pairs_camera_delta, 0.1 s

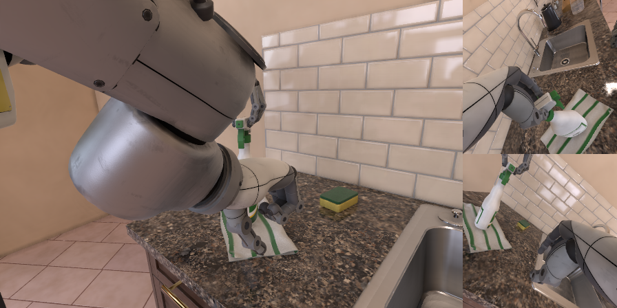R 52 104 364, 30 82 49, 63 -56 55, 23, tips 14 23 134, 16 78 136, 7 47 80, -11 44 71. L 24 -78 626, 7 96 28, -97 0 23, 18, tips 16 -36 133, 24 -70 135, 6 -71 134, -11 -71 132. Camera 1284, -7 -96 -28

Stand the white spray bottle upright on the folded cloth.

R: position x=+0 y=+0 z=+0 grip=-1 thumb thumb_x=+0 thumb_y=+0 thumb_z=+0 index index_x=-1 index_y=+0 index_z=+0 middle middle_x=+0 middle_y=+0 middle_z=+0 ring ring_x=+0 ring_y=+0 ring_z=+0 | L: position x=-1 y=-1 z=+0 rotation rx=+0.1 ry=+0.0 rz=+0.0 grip=-15 thumb thumb_x=+0 thumb_y=-32 thumb_z=-15 index index_x=-2 index_y=+20 index_z=-7 middle middle_x=+0 middle_y=+11 middle_z=-5 ring ring_x=+0 ring_y=+4 ring_z=-1
